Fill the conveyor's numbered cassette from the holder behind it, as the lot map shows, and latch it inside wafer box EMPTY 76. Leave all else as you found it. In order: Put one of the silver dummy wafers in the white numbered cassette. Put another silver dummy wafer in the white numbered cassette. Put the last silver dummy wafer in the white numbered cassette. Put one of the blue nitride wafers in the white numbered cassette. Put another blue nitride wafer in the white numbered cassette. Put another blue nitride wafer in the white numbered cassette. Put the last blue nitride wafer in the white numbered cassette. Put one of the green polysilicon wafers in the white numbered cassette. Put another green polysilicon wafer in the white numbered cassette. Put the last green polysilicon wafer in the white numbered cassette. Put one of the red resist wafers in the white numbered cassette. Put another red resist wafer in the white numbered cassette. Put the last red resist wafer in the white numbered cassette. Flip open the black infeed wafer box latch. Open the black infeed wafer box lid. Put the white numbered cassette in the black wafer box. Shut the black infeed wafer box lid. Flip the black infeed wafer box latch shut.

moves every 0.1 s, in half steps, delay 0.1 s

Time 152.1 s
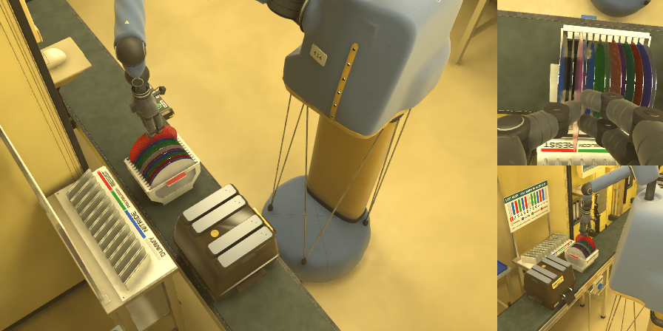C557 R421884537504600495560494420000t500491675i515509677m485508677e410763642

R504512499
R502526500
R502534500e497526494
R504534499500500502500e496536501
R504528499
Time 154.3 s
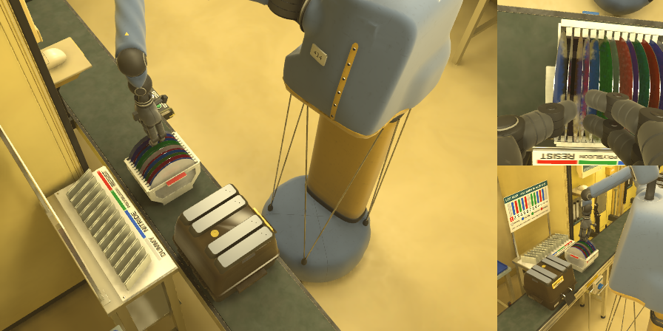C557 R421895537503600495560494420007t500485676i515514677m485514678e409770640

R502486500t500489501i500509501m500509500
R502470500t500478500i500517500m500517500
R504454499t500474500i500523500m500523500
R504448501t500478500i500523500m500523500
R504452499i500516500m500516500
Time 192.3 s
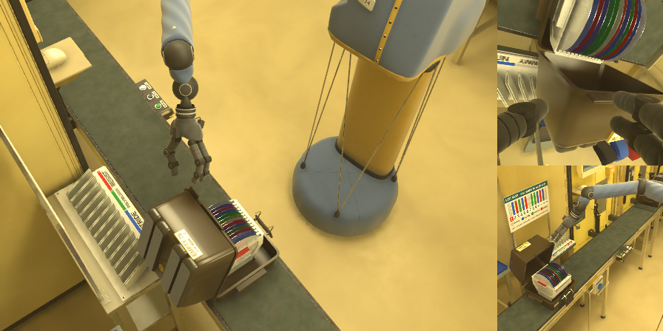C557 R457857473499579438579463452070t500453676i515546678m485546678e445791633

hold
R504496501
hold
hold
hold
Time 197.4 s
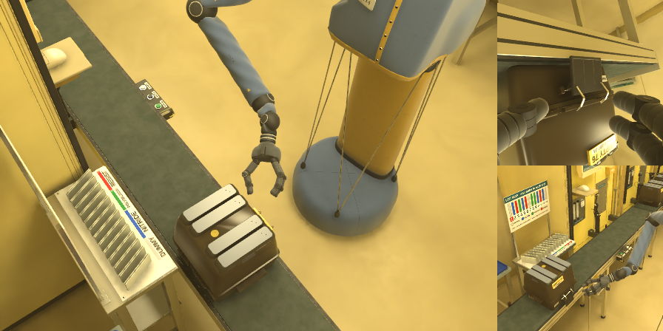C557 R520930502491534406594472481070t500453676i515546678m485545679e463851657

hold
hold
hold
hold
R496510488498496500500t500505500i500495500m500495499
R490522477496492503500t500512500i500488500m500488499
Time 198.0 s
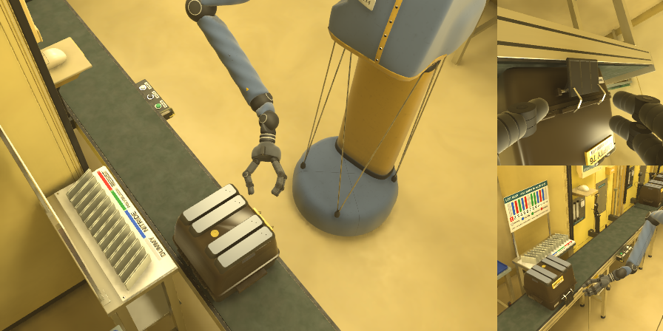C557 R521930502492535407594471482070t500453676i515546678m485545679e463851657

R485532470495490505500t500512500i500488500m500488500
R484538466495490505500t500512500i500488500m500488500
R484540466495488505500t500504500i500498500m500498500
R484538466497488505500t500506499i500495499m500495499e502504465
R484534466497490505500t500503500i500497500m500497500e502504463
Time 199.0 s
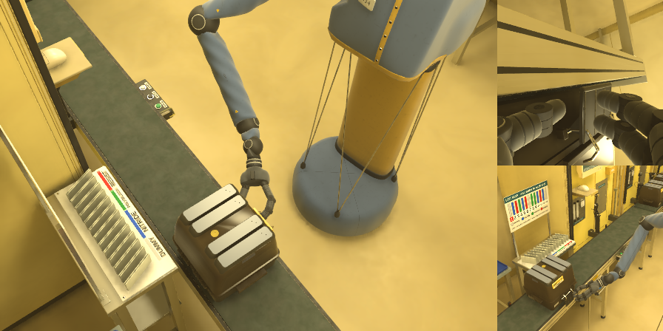C557 R515946485506527404597477499031t500473676i515527678m485526678e466856642

R520498476t500496502i500501501
R517498479m500504502
R512498486t500496501
Rt500499500
hold
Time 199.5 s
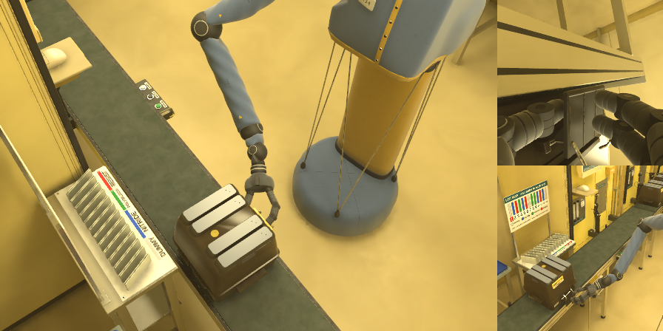C557 R519947479506527404597477499029t500473677i515525678m485525678e468858637

hold
Rt500505500i500495500m500495500
hold
Rt500505500i500495500m500495500
Rt500500499i500495500m500495500
Rt500499500i500495500m500495500
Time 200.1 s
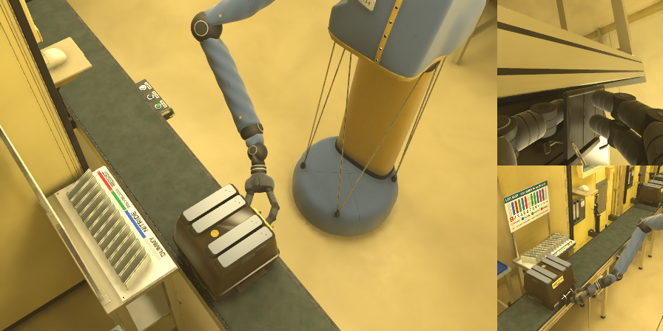C557 R519947479506527404597477499022t500477677i515521678m485521678e468858637

Ri500495500m500495500
Ri500495500m500494500
Ri500495500m500495500
Ri500495500m500494500
Ri500495500m500500499
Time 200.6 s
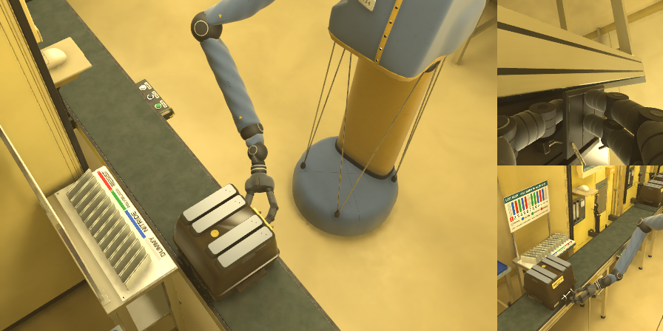C557 R519947479506527404597477499016t500475677i515514678m485514679e468858637

Ri500495500m500500499
R502498500t500505498i500498499m500494498
R504496501503500495500t500514495i500492496m500487496e495490497
R504494501507500491500t500521492i500486493m500481493e489482498
R504492501512500486500t500523490i500486493m500479491
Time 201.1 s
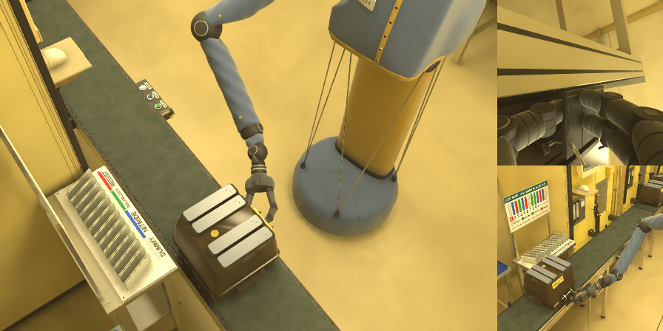C557 R519947480506528404597475499011t500477676i515508677m485513679e468858637

R505490503513500482500t500523490i500488494
R507488503513502482500i500490495
R507486503515504481500i500492496
R507486503515504479500
R506490501515506479500
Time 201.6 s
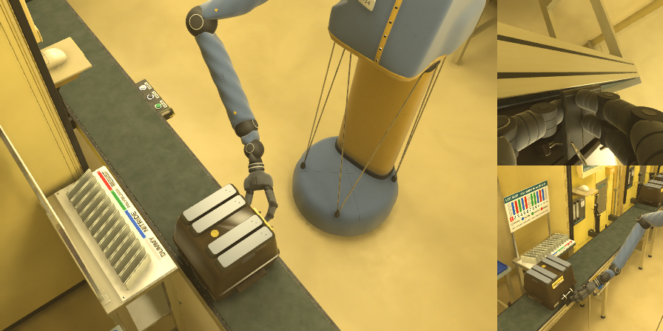C557 R520945480513537408592461498009t500477676i515505675m485513679e464851638

R504492499515506481500
R504492499516504483500e489480494
R504496499512504488500e493484493
hold
hold
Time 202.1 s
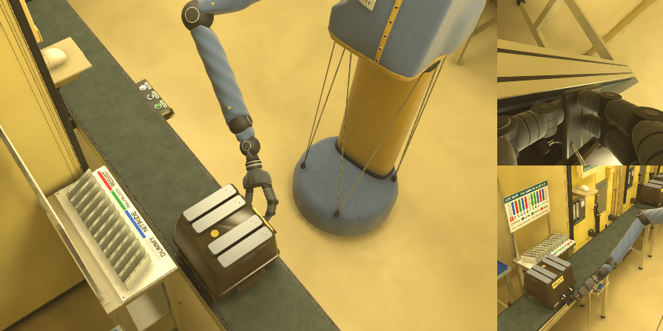C557 R521942481520544413584447493009t500478676i515506675m485512678e460845638

hold
Rt500512496i500495499m500490496
Rt500499500i500499500m500499500
Rt500498500i500501500m500502500
Rt500497500i500503500m500503500
Rt500497500i500504500m500504500
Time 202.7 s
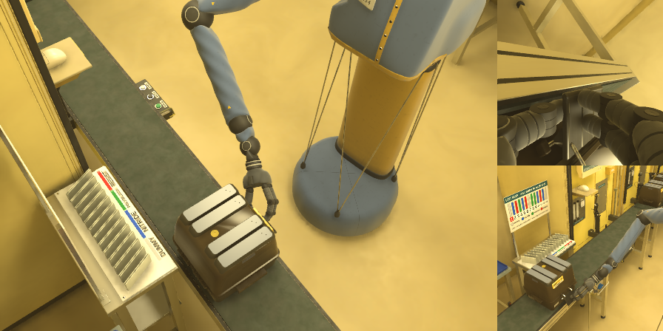C557 R521943481520545413584447492012t500476677i515507676m485513679e461845638

Rt500494500i500513501m500511500
Rt500496500i500517502m500513500
Rt500500499m500511499
Rt500502500i500506501m500504499
Rt500502500m500499500
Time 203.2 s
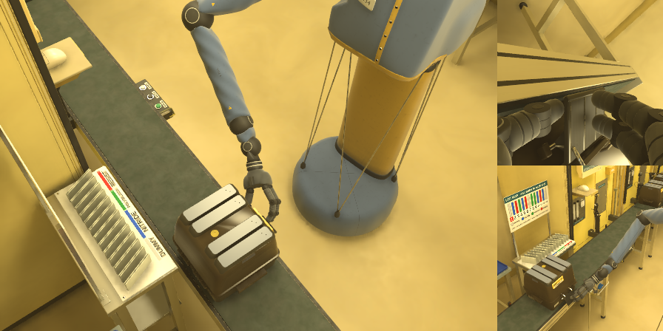C557 R521943481518546413584447490032t500471676i515524677m485526678e461846638

R497498507
R491498518
R484496527
R481494533
R486490541501502504500i500501501e490486536
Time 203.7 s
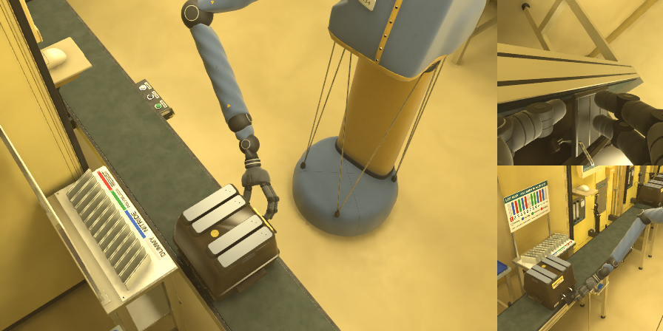C557 R518943484518546413584447490030t500473676i515525678m485526678e460845641

R496482551499506508500e489484544
R510468559498510514500e492490550
R518462564499512518500e496496553
R527458565499512520500e502502550
R529456564498514523500e506508548
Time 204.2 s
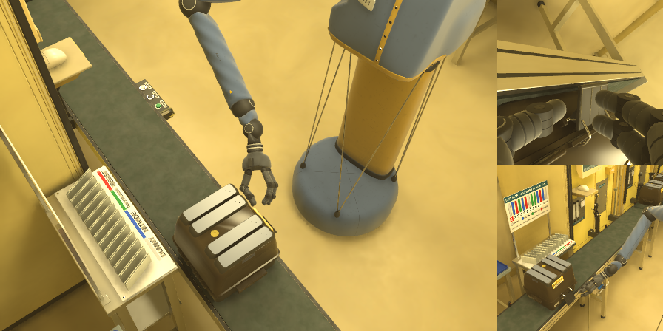C557 R518937498508547412588455485030t500473676i515526678m485525678e458842653

R529456564498514525500e511516545
R528458562498514523500e517526540
R525464557497514521500e518530536
R520472547497510517500e519530527
R513480530498508512500e513522518
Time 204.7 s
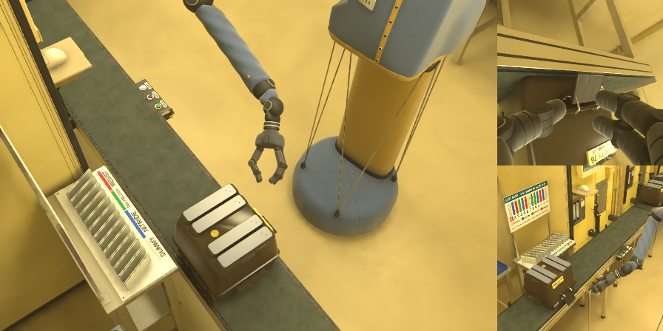C557 R524926515489546412593474474030t500473676i515526678m485525678e460846664

hold
R506496499
hold
R504498501
hold
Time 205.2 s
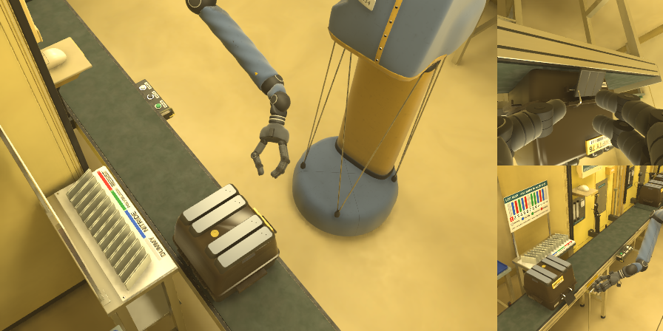C557 R525924518483544412593478471030t500473676i515526678m485525678e462849666

hold
hold
hold
hold
hold
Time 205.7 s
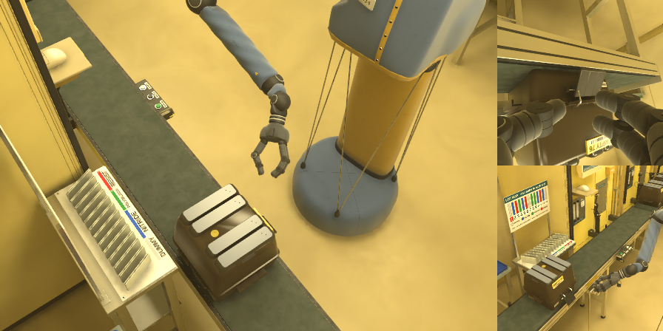C557 R525924519483544412593478471030t500473676i515526678m485525678e462849666

hold
hold
hold
hold
hold
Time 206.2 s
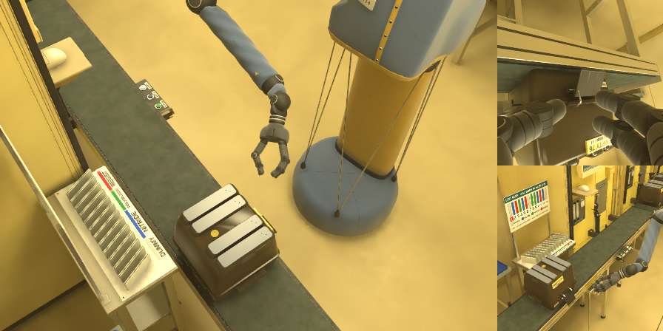C557 R525924519483544412593478471030t500473676i515526678m485525678e462849666

done
